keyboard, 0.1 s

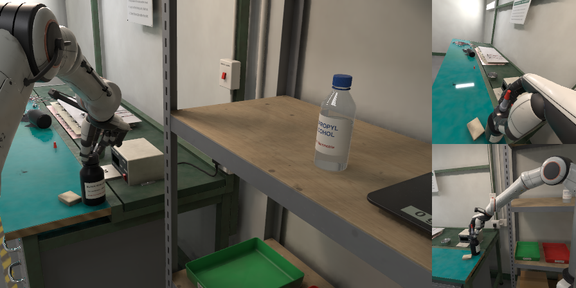R -353 460 1097, -35 92 15, 17 -9 98, 34, tips 24 40 175, 34 96 178, 9 96 177, -14 60 80, -31 59 72. Camera 625, 1 36 93, 100 -3 0

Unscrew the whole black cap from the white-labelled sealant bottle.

> d1 q3 l2 x15 ring -1 2 -1
